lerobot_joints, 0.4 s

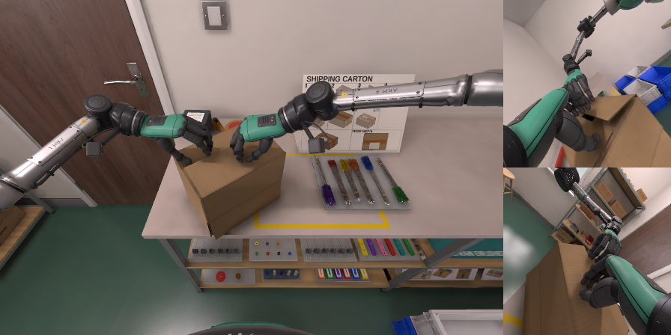R joints 106 36 -121 95 -23 30 100, 472 14 1047, 11 29 -95, -2 96 29, 6, tips 15 37 124, 21 58 125, 4 58 126, -13 59 122, -28 60 110. L joints 44 47 -40 84 -55 74 101, 475 135 1055, 2 -54 -84, 5 84 -54, 50, tips 16 -11 123, 21 -76 125, 4 -76 125, -13 -77 121, -28 -79 109. Torso joints 356. Base. Head 0 45. Camera 92 -1 1414, 69 0 -73, 0 -100 0
{"right_j1.pos": 105.9, "right_j2.pos": 35.6, "right_j3.pos": -120.7, "right_j4.pos": 94.8, "right_j5.pos": -22.9, "right_j6.pos": 29.6, "right_j7.pos": 99.9, "right_grip.pos": 6, "right_thumb_x.pos": 14.7, "right_thumb_y.pos": 36.5, "right_thumb_z.pos": 124.0, "right_index_x.pos": 21.0, "right_index_y.pos": 57.6, "right_index_z.pos": 125.4, "right_middle_x.pos": 4.1, "right_middle_y.pos": 57.9, "right_middle_z.pos": 125.6, "right_ring_x.pos": -12.6, "right_ring_y.pos": 59.0, "right_ring_z.pos": 121.8, "right_little_x.pos": -27.9, "right_little_y.pos": 60.5, "right_little_z.pos": 109.6, "left_j1.pos": 44.4, "left_j2.pos": 47.3, "left_j3.pos": -40.1, "left_j4.pos": 84.3, "left_j5.pos": -54.8, "left_j6.pos": 73.7, "left_j7.pos": 101.2, "left_grip.pos": 52, "left_thumb_x.pos": 15.9, "left_thumb_y.pos": -11.4, "left_thumb_z.pos": 122.7, "left_index_x.pos": 21.3, "left_index_y.pos": -75.9, "left_index_z.pos": 125.4, "left_middle_x.pos": 4.2, "left_middle_y.pos": -76.1, "left_middle_z.pos": 125.1, "left_ring_x.pos": -12.6, "left_ring_y.pos": -77.0, "left_ring_z.pos": 121.2, "left_little_x.pos": -27.8, "left_little_y.pos": -78.9, "left_little_z.pos": 109.3, "t1.pos": 356.2, "forward.pos": 0.0, "left.pos": 0.0, "turn_left.pos": 0.0, "pan.pos": 0.0, "tilt.pos": 45.0}

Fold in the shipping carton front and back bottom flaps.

{"right_j1.pos": 104.8, "right_j2.pos": 35.4, "right_j3.pos": -120.7, "right_j4.pos": 94.1, "right_j5.pos": -22.8, "right_j6.pos": 29.7, "right_j7.pos": 99.3, "right_grip.pos": 20, "right_thumb_x.pos": 15.8, "right_thumb_y.pos": 24.1, "right_thumb_z.pos": 126.7, "right_index_x.pos": 20.9, "right_index_y.pos": 57.2, "right_index_z.pos": 124.8, "right_middle_x.pos": 4.1, "right_middle_y.pos": 57.8, "right_middle_z.pos": 124.9, "right_ring_x.pos": -12.6, "right_ring_y.pos": 58.8, "right_ring_z.pos": 121.7, "right_little_x.pos": -28.0, "right_little_y.pos": 60.4, "right_little_z.pos": 109.7, "left_j1.pos": 51.5, "left_j2.pos": 40.4, "left_j3.pos": -43.5, "left_j4.pos": 72.5, "left_j5.pos": -54.8, "left_j6.pos": 88.1, "left_j7.pos": 93.8, "left_grip.pos": 51, "left_thumb_x.pos": 14.6, "left_thumb_y.pos": -12.7, "left_thumb_z.pos": 122.7, "left_index_x.pos": 21.3, "left_index_y.pos": -76.0, "left_index_z.pos": 125.4, "left_middle_x.pos": 4.2, "left_middle_y.pos": -76.6, "left_middle_z.pos": 125.0, "left_ring_x.pos": -12.6, "left_ring_y.pos": -77.1, "left_ring_z.pos": 121.2, "left_little_x.pos": -27.7, "left_little_y.pos": -79.0, "left_little_z.pos": 109.3, "t1.pos": 355.8, "forward.pos": 0.0, "left.pos": 0.0, "turn_left.pos": 0.0, "pan.pos": 0.0, "tilt.pos": 45.0}
